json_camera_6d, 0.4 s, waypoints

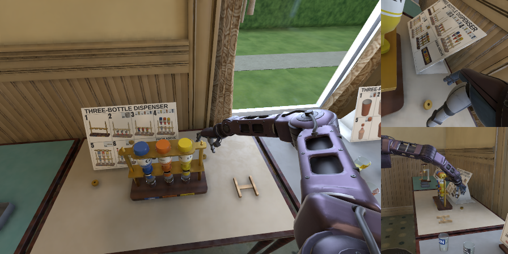R 69 84 769, -3 74 68, -73 -48 49, 81, tips 13 -8 104, 20 86 105, 5 86 105, -8 34 55, -18 32 50. Base. Head -23 43. Camera 709, 0 -73 -68
{"arm": {"position": [0.069, 0.084, 0.769], "rotation": [-0.686, 0.476, -0.551, -0.727, -0.480, 0.491], "gripper": 0.081, "thumb": [0.013, -0.008, 0.104], "index": [0.020, 0.086, 0.105], "middle": [0.005, 0.086, 0.105], "ring": [-0.008, 0.034, 0.055], "little": [-0.018, 0.032, 0.050]}, "base": [0.000, 0.000, 0.000], "head": [-0.398, 0.752]}

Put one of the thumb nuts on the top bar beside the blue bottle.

{"arm": {"position": [0.069, 0.129, 0.833], "rotation": [-0.668, 0.510, -0.542, -0.744, -0.456, 0.488], "gripper": 0.080, "thumb": [0.013, -0.007, 0.104], "index": [0.021, 0.086, 0.106], "middle": [0.005, 0.086, 0.105], "ring": [-0.009, 0.033, 0.054], "little": [-0.017, 0.032, 0.049]}, "base": [0.000, 0.000, -0.001], "head": [-0.397, 0.752]}
